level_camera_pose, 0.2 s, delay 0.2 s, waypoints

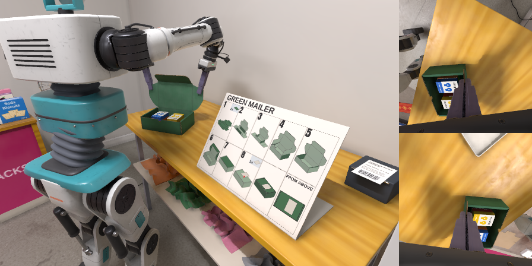R -7 301 1165, -31 95 2, -39 -11 -91, 2. L -285 301 1282, 22 95 -20, 37 11 92, 2. Base. Camera 1264, -1 42 91, 100 3 0
R498575541469595502461489409002 L429575571522595480537511592002 B500500500

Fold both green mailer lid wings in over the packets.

R493574536480597515416491446000 L429574564524597497479508598000
